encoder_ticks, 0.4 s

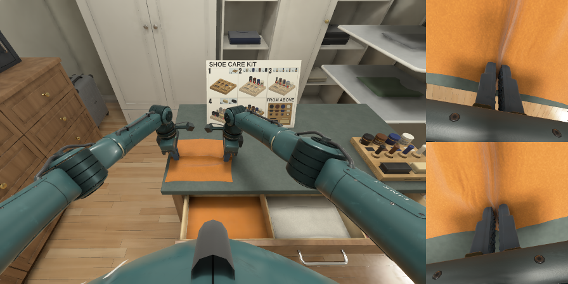R joints 65 -3 -74 25 70 -72 -64, 594 -54 855, 0 10 -99, 100 1 0, 7. L joints 60 10 -60 37 60 -77 -69, 600 149 855, 0 -11 -99, -100 -1 0, 6. Torso joints 496. Base. Head 0 45. Camera 110 0 1427, 71 0 -71, 0 -100 0
2793,2016,1203,2336,2842,1226,1319,7,2733,2162,1366,2463,2727,1167,1266,6,496,0,0,2048,2048,2561

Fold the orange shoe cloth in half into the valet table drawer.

2791,2016,1204,2332,2843,1230,1315,0,2730,2162,1364,2466,2723,1170,1275,0,496,0,0,2048,2049,2561
